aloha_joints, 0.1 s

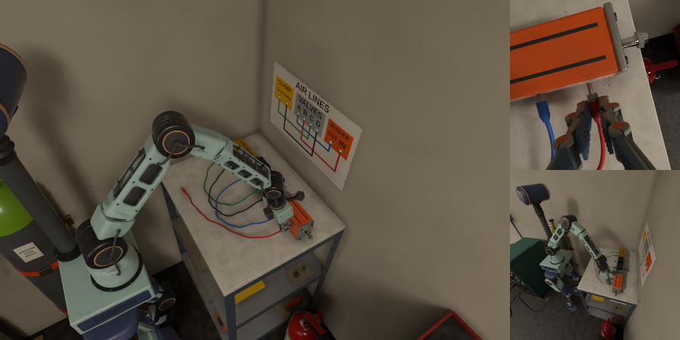R joints -6 38 -19 102 27 30 -31, 592 -74 930, 24 0 -97, 2 -100 1, 13. Torso joints 401. Base. Camera 132 -599 1947, 37 59 -72, 86 -51 2
[-0.099, 0.670, -0.324, 1.776, 0.473, 0.524, -0.540, 0.09, 0.401, 0.000, 0.000, 0.000]

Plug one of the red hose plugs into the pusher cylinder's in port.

[-0.099, 0.682, -0.325, 1.755, 0.471, 0.533, -0.534, 0.00, 0.401, 0.000, 0.000, 0.000]
